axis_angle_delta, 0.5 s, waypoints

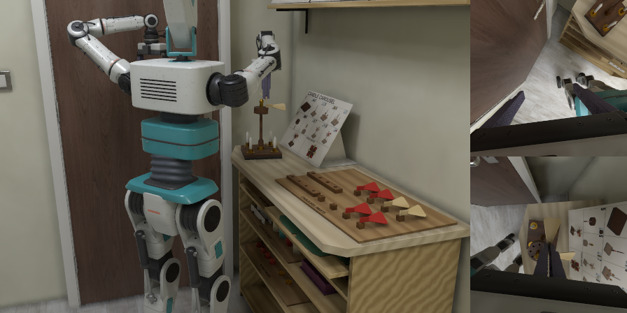R 596 -49 1119, 0 0 -100, 63 -78 0, 5. L 262 326 1198, 0 0 -100, 0 -100 0, 128. Base. Camera -1308 -1155 1492, 79 53 -29, 56 -83 -1

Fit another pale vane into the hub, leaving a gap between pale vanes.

right position: -1.4 2.0 -0.9; rotation: 0.60 -0.01 0.80 0.7; gripper: 0.0
left position: 0.0 0.0 0.0
base: 0.0 0.0 0.0
